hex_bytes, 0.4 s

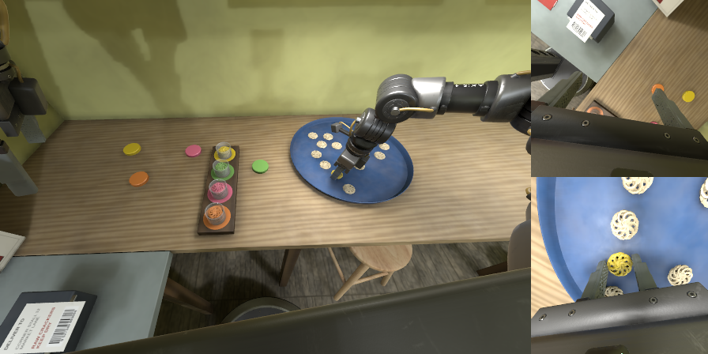R 242 518 432, -13 98 11, 63 -1 78, 39. L -352 217 208, -26 95 -15, -50 0 87, 110. Base. Head -9 52. Camera 544, 0 78 62, 100 0 0

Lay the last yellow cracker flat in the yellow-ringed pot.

ABB6E26098187F6808AAA800800800800800800000800800800800800
